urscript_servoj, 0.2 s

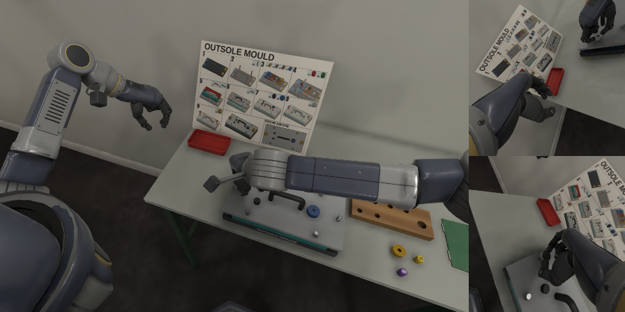R joints 3 84 -103 93 48 -59 67, 432 132 75, 0 0 -100, 79 61 0, 9, tips 18 30 106, 18 63 108, 6 45 63, -10 42 56, -22 42 51. L joints 72 64 -55 79 84 -91 -47, 486 402 163, 0 0 -100, -71 71 0, 24, tips 15 -27 125, 23 -66 125, 7 -66 125, -10 -40 66, -21 -39 59. Torso joints 570. Base. Camera 106 28 607, 60 22 -77, 34 -94 0
servoj([0.0494, 1.4650, -1.7898, 1.6271, 0.8421, -1.0306, 1.1753]) # right
rq_move(232) # right
set_thumb([0.018, 0.030, 0.106]) # right
set_index([0.018, 0.063, 0.108]) # right
set_middle([0.006, 0.045, 0.063]) # right
set_ring([-0.010, 0.042, 0.056]) # right
set_little([-0.022, 0.042, 0.051]) # right
servoj([1.2495, 1.1247, -0.9524, 1.3859, 1.4657, -1.5958, -0.8144]) # left
rq_move(192) # left
set_thumb([0.015, -0.027, 0.125]) # left
set_index([0.023, -0.066, 0.125]) # left
set_middle([0.007, -0.066, 0.125]) # left
set_ring([-0.010, -0.040, 0.066]) # left
set_little([-0.021, -0.039, 0.059]) # left
set_torso([0.570])
set_base([0.000, 0.000, 0.0000])

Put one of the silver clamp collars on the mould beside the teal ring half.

servoj([0.0533, 1.4629, -1.7911, 1.6299, 0.8390, -1.0355, 1.1803]) # right
rq_move(255) # right
set_thumb([0.017, 0.039, 0.102]) # right
set_index([0.020, 0.052, 0.101]) # right
set_little([-0.021, 0.042, 0.051]) # right
servoj([1.2493, 1.1247, -0.9525, 1.3869, 1.4655, -1.5957, -0.8134]) # left
set_little([-0.022, -0.039, 0.059]) # left
set_base([0.000, 0.000, 0.0002])
